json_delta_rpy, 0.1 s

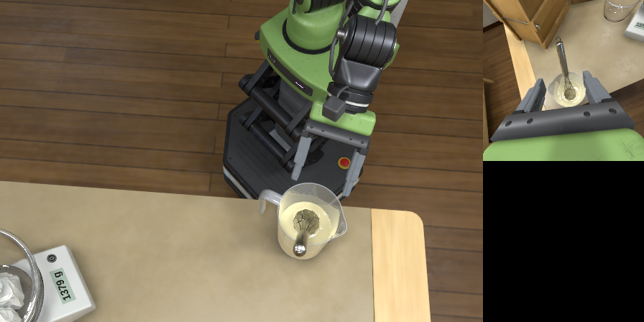R 410 380 269, 62 36 -69, 50 -87 0, 73. Camera 708 534 1002, -27 -32 -91, -76 65 0

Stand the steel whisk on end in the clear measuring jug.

{"arm": {"position": {"x": -3.7, "y": -2.2, "z": 4.1}, "grip": 1.00}}
